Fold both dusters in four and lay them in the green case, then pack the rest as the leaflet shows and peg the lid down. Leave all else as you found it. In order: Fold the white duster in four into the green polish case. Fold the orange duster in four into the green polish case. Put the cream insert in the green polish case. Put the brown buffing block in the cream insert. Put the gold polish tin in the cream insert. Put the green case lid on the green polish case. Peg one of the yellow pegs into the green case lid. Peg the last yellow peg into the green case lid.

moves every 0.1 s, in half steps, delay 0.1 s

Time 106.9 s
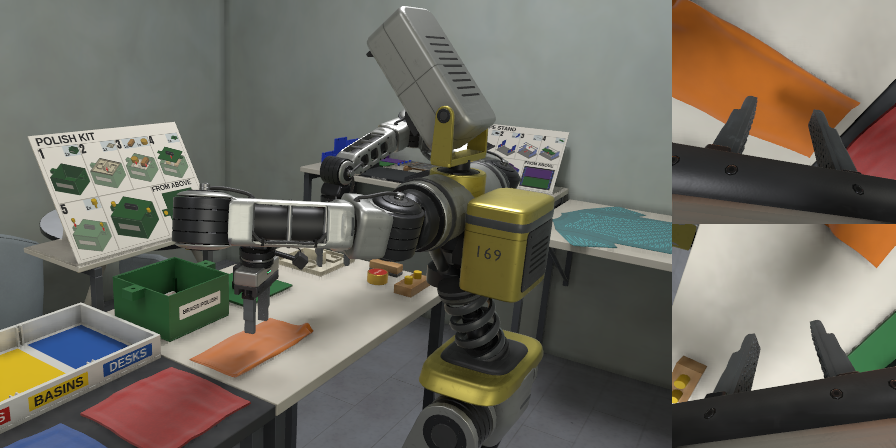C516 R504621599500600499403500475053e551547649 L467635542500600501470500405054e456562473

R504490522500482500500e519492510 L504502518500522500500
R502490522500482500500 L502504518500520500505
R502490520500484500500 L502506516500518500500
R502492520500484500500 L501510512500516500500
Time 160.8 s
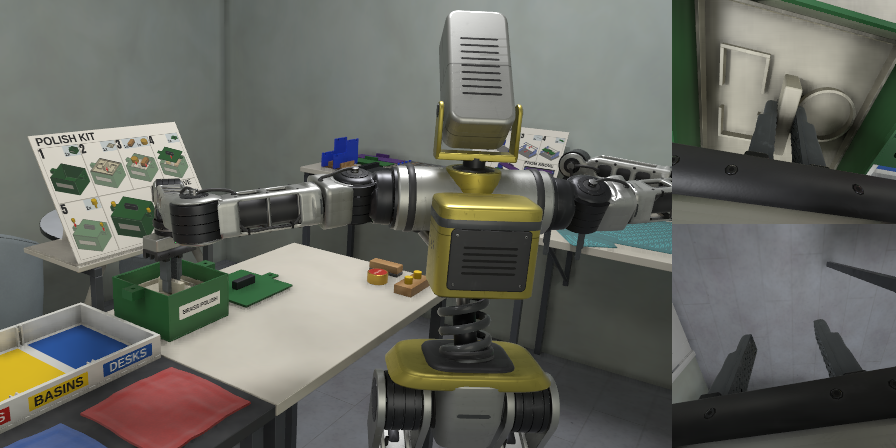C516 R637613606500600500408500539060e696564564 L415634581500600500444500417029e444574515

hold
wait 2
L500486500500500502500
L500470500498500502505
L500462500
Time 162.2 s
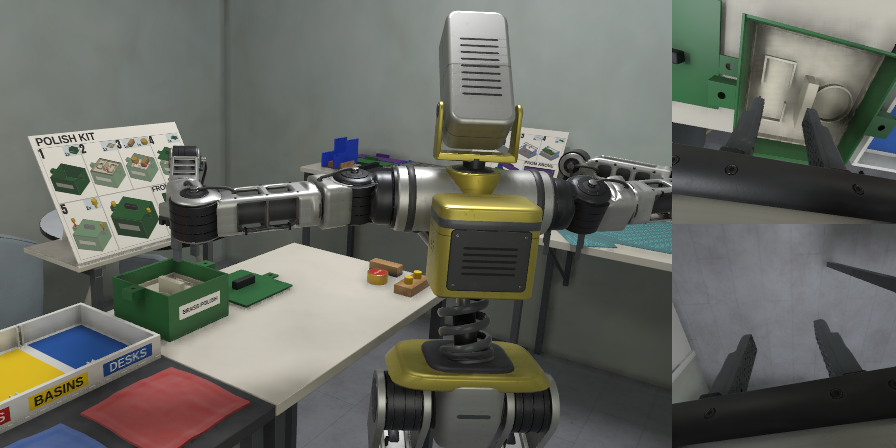C516 R637613606500600500408500539060e696564564 L424617587499600500444500417040e443573518

L552502535500500498504
L558502538
L561502542e489500533
L565502544
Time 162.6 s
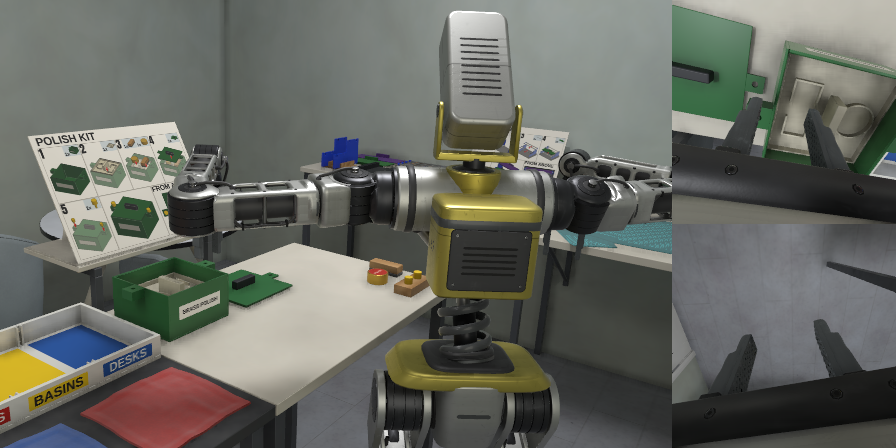C516 R637613606500600500408500539060e696564564 L435617594500600500444500417044e441571522

L567500547500502500503
L569502549
L572502553
L576500555
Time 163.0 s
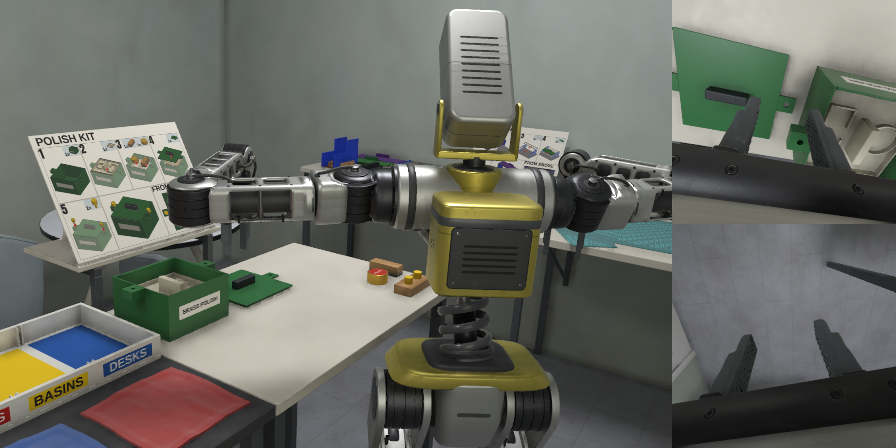C516 R637613606500600500408500539060e696563564 L449617603499600499444499417047e438570533

L578500554502500500503
L578500556
L576500559
L574500559
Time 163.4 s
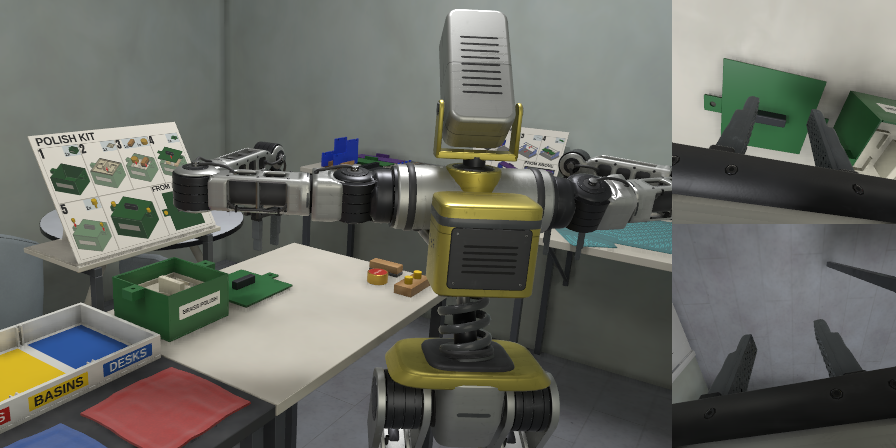C516 R637613606500600500408500539060e696563564 L466617615499600500444499417050e437567549

L574500557
L574500555
L574500553500500500503
L574500553e533486583
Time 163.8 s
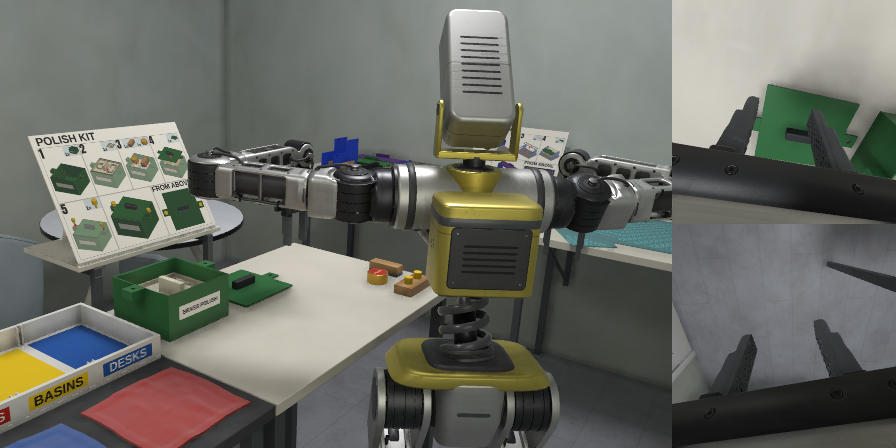C516 R637613606500600500408500539060e696563564 L482617627499600500444499417050e441565568

L576502555
L576506555
L576510553502500498504
L572512553
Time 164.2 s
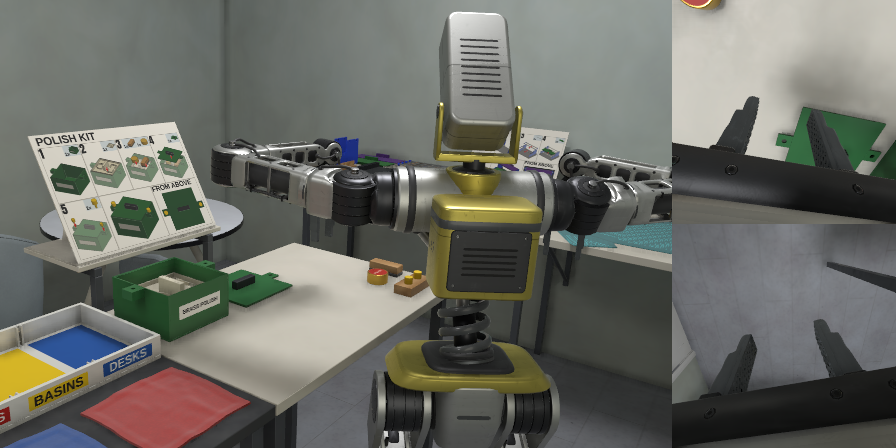C516 R637613606500600500408500539060e696564564 L498618638499600499444499417050e449563586

L570510551
L567510549500500500500
L565510548
L561512544
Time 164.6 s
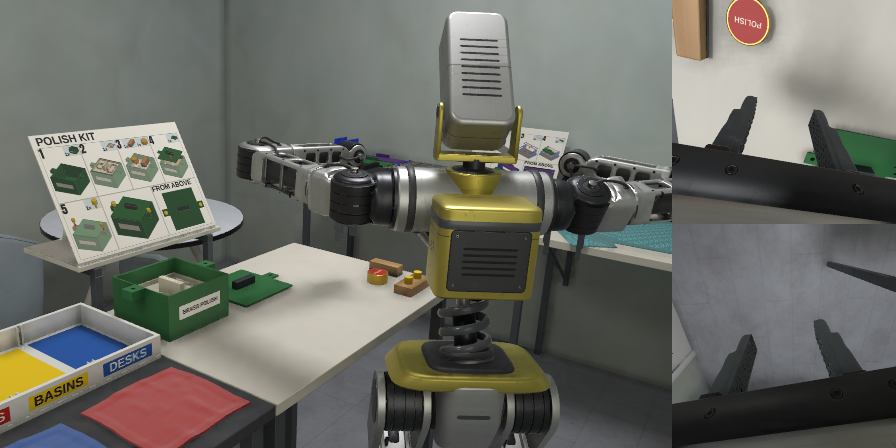C516 R637613606500600500408500539060e696564564 L514620648499600500444499417054e461563600

L558512540
L552514539
L548514537502500500505
L544514534
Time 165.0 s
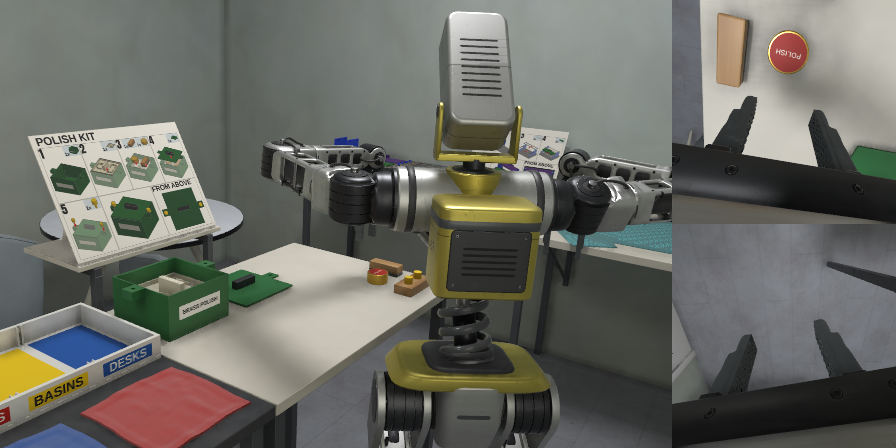C516 R637613606500600500408500539060e696564564 L526623657499600499444499417054e473565609

L541514530502500500497
L537518528
L533522525500500500500
L528528521
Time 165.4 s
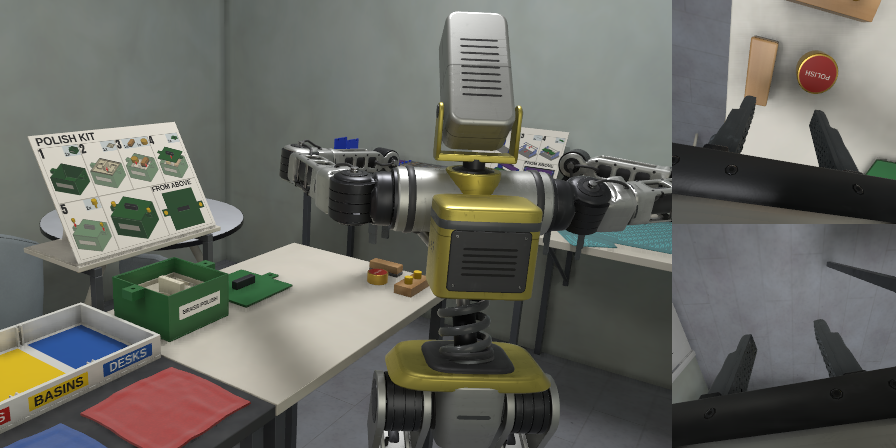C516 R637613606500600500408500539060e696564564 L535626664499600500444500417056e483567615

L524532518
L520534516
L516530515
L507518509
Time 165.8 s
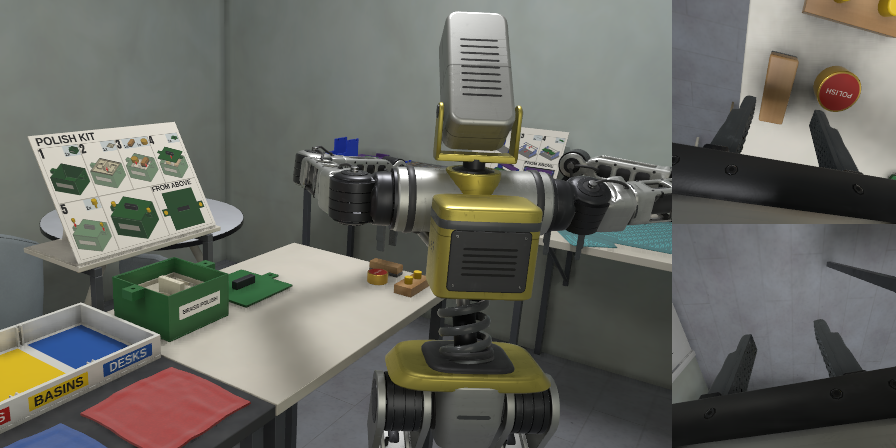C516 R637613606500600500408500539060e696564564 L541633668499600500444499417056e490570617

L502506502
hold
hold
hold
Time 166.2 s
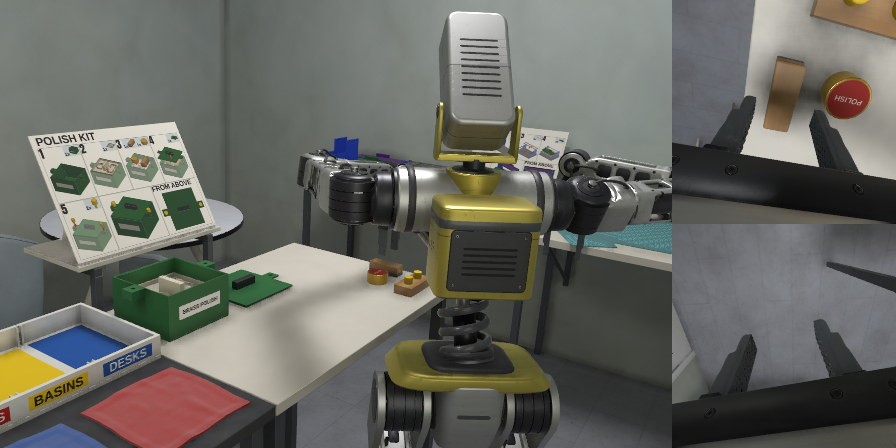C516 R637613606500600500408500539060e696564564 L542635669499600500444499417056e492572618

L498508502500500500497
L498520504500500500493
L498530504500500498500
L498532502
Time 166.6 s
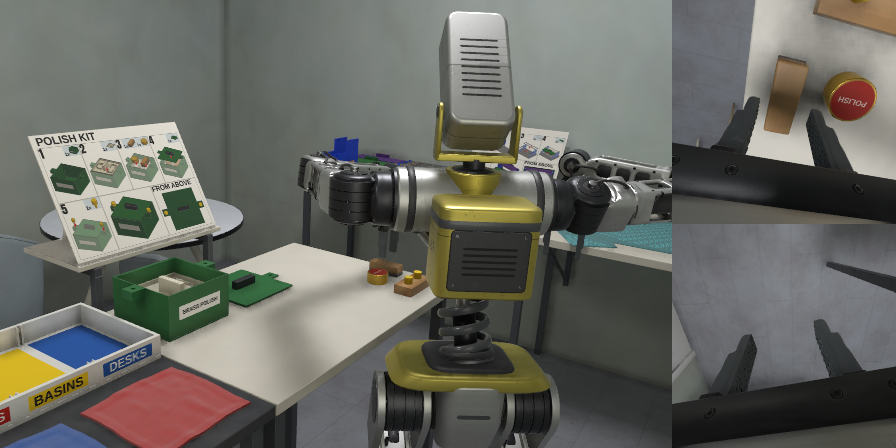C516 R637613606500600500408500539060e696564564 L542638669499600500444500417049e492573618

L498534500
L500534500502500500497
L500530500
L498522498500500500500
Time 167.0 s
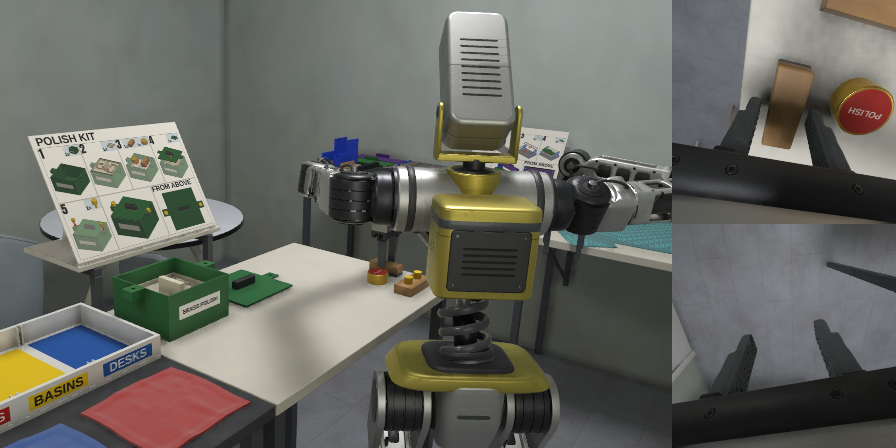C516 R637613606500600500408500539060e696564564 L541645669500600500444501417046e493576618

L498512498
hold
hold
hold
L500500500500500500489
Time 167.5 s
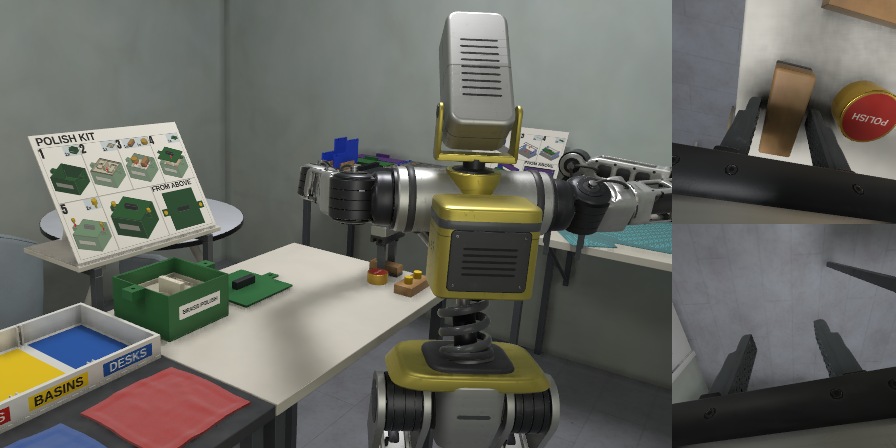C516 R637613606500600500408500539060e696564564 L541647669500600500444500417046e493578617

hold
hold
hold
L500500500500500500485
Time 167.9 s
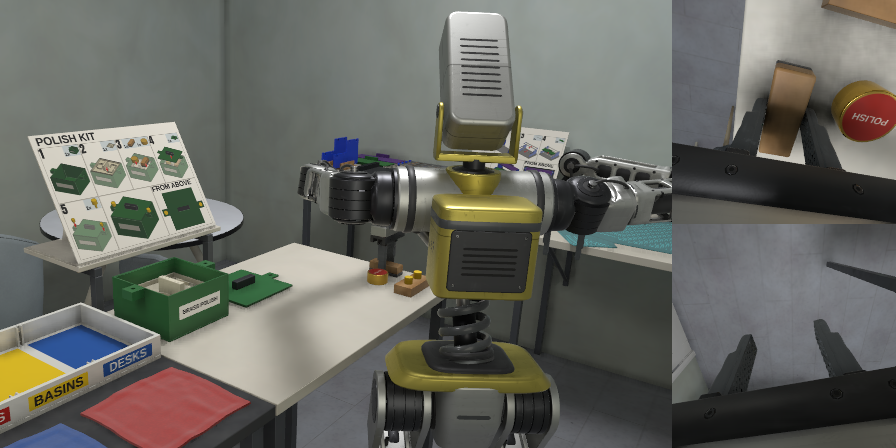C516 R637613606500600500408500539060e696564564 L541647669500600500444500417035e493578617

hold
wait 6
L500486500
L500472500
L498464500
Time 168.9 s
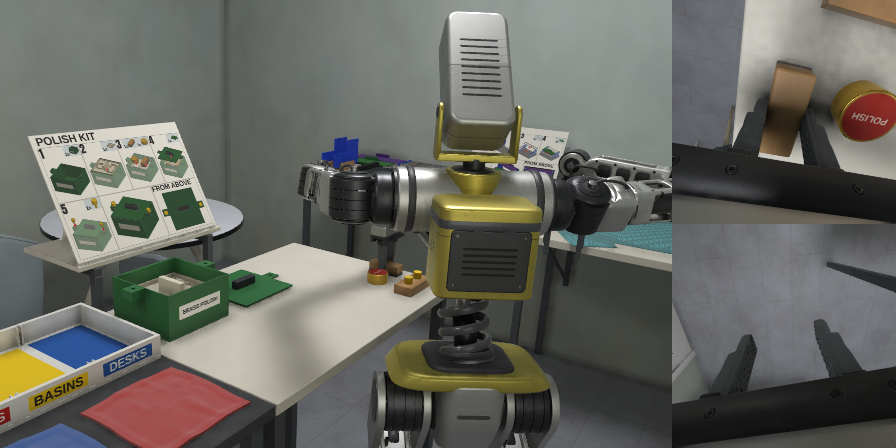C516 R637613606500600500408500539060e696564564 L541647669500600500444500417033e493577617

L496462498
L494464499
L493464495e490474499
L489466491
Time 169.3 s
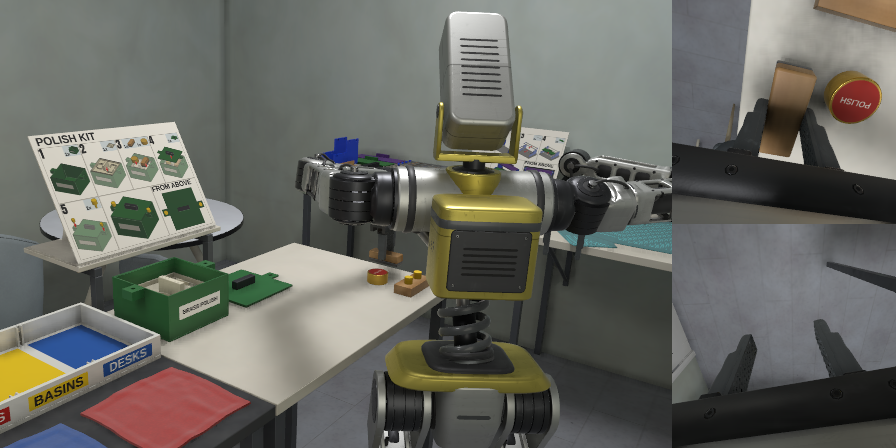C516 R637613606500600500408500539060e696564564 L540639669500600500444500417033e491574617

L483468490
L474470483
L470468477
L461468472
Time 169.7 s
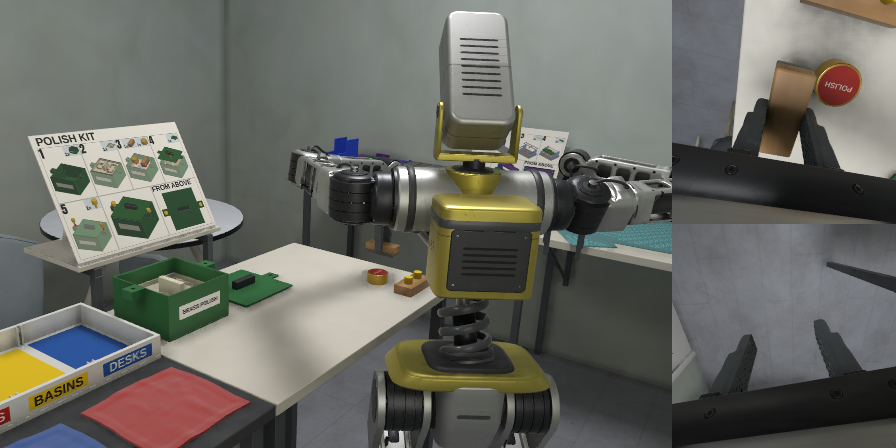C516 R637613606500600500408500539060e696564564 L537632667500600500444500417033e486569616

L454470466
L448470461
L443472457
L441476456
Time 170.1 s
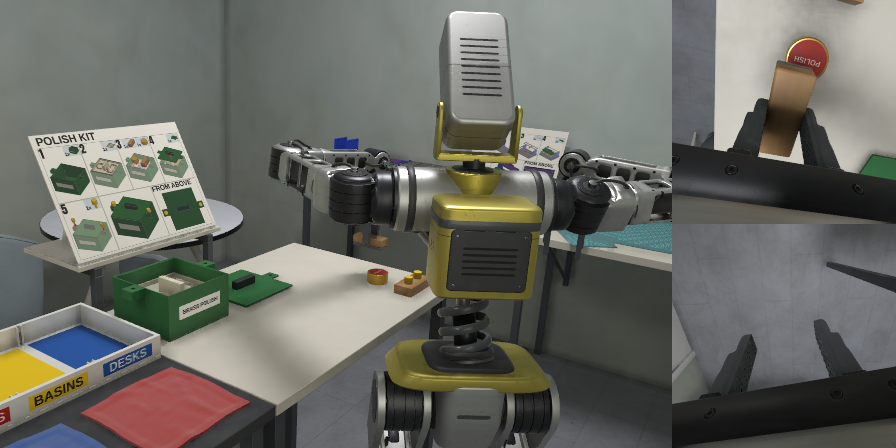C516 R637613606500600500408500539060e696564564 L527625660500600501444501417033e474565610

L439482456
L441488458
L444488459
L442490460
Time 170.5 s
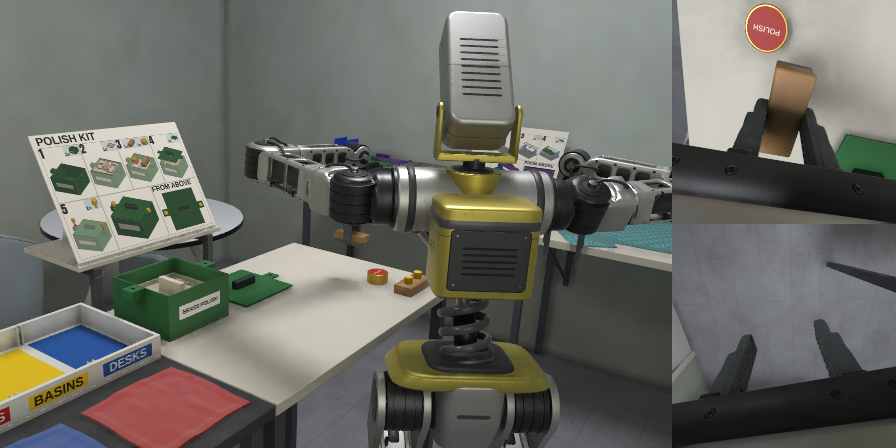C516 R637613606500600500408500539060e696564564 L513621650500600501444501417033e459564598

L439492458
L439492456
L439490456
L437490456
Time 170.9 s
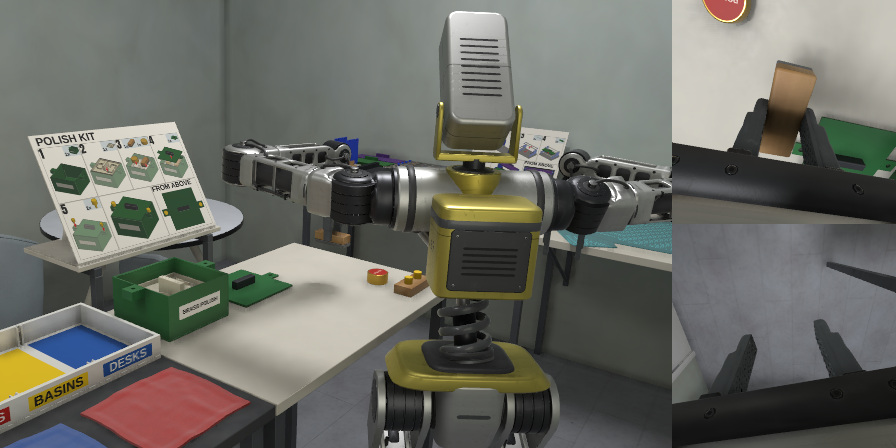C516 R637613606500600500408500539060e696564564 L501619642500600501444501417033e451564589

L437490456
L437492456e469496433
L435492456
L433494455
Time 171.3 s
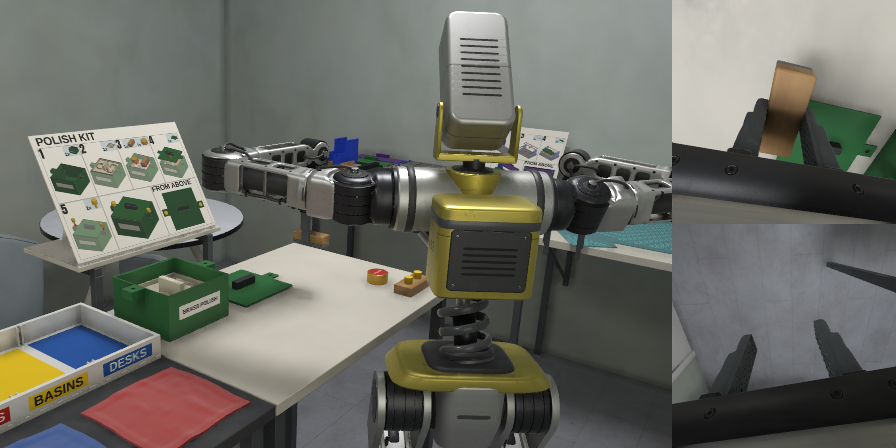C516 R637613606500600500408500539060e696564564 L488617633500600501444501417033e443564575

L431494455
L433494457
L435494456
L435496456
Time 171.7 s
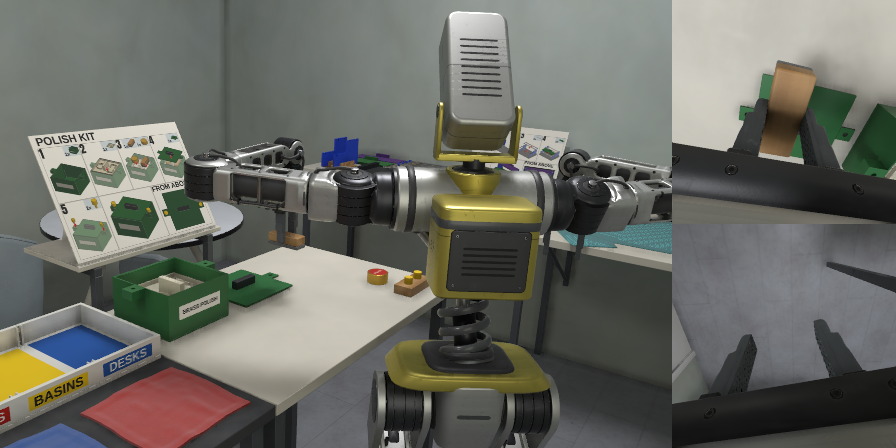C516 R637613606500600500408500539060e696564564 L473616624501600501444501417033e439566560

L433496458
L433496458
L435496458
L437498458
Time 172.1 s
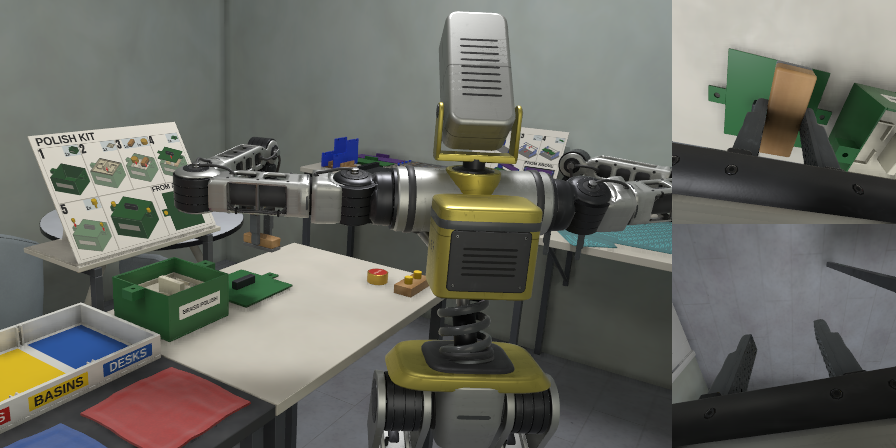C516 R637613606500600500408500539060e696564564 L459615615501600500444501417033e437568546

L437500458
L435502458
L435500458
L438500460
